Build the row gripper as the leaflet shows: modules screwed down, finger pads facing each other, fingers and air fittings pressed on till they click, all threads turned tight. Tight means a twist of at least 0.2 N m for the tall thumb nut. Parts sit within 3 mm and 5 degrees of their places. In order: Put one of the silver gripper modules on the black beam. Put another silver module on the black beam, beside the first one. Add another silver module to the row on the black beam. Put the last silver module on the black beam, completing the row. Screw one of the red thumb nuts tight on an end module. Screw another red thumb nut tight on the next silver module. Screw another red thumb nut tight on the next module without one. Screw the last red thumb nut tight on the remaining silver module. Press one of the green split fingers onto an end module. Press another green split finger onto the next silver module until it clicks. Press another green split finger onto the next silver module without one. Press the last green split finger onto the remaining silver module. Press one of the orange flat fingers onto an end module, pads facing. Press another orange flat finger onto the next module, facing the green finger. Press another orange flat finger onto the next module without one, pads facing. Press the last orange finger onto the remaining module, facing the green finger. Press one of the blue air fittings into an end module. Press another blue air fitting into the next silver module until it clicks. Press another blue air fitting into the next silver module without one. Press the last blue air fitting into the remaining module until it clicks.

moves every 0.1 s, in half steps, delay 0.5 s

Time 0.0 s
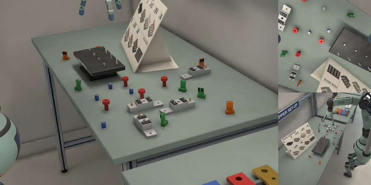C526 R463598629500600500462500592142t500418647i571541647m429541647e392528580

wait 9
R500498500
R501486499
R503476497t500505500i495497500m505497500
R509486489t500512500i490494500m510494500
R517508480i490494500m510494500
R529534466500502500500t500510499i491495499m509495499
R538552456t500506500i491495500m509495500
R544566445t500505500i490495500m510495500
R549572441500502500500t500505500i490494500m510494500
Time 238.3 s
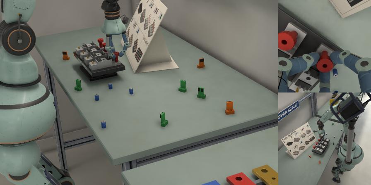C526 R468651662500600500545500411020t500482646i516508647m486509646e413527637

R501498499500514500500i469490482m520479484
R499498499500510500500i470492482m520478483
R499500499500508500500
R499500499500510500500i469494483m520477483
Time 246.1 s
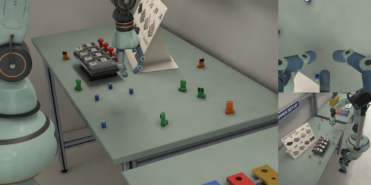C526 R483642593500600501562501421032t500476646i521512647m479512646e419525572

hold
hold
hold
R499484501500498500500
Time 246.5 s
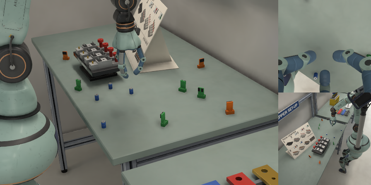C526 R483642592500600500562500421032t500476646i521512647m479512646e419525572

R497470503500492500500t500498500i501501500m499500500
R493474507500478500500
R487488512500464500500
R481500517500448497500
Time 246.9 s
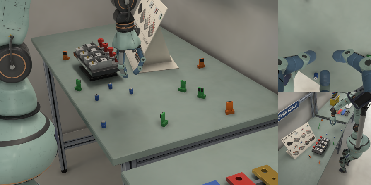C526 R483642592500600500562500421032t500476646i521512647m479512646e419525572

R477506523500434497500
R476508524500428497500
R475508523501428499500
R475508523501430499500
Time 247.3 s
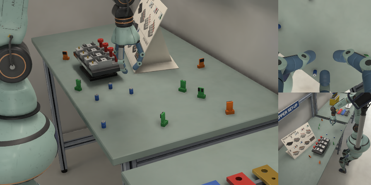C526 R482638593500600500570500429034t500475646i521512647m479512646e415524571

R475508523499430499500
R476508524497428497500
R476508524500428497500
R475508523500428497500
